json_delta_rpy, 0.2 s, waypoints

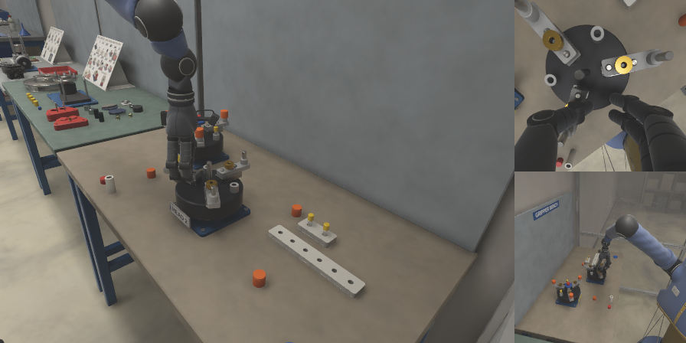R 478 -576 144, 1 0 -100, -96 -29 -1, 25, tips 0 -22 175, 15 25 178, -15 26 178. Base. Camera -137 -968 540, 83 27 -48, 34 -94 5

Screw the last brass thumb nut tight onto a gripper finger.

{"arm": {"position": {"x": 3.7, "y": 21.8, "z": -0.4}, "rotation": {"roll": -0.1, "pitch": 0.3, "yaw": 0.0}, "grip": 0.19, "thumb": {"thumb_x": 0.0, "thumb_y": -4.4, "thumb_z": 0.9}, "index": {"index_x": 0.0, "index_y": 0.2, "index_z": 0.0}, "middle": {"middle_x": 0.0, "middle_y": -0.8, "middle_z": -0.1}}, "base": {"forward": 0.1, "left": 0.0, "turn_left": 0.0}}
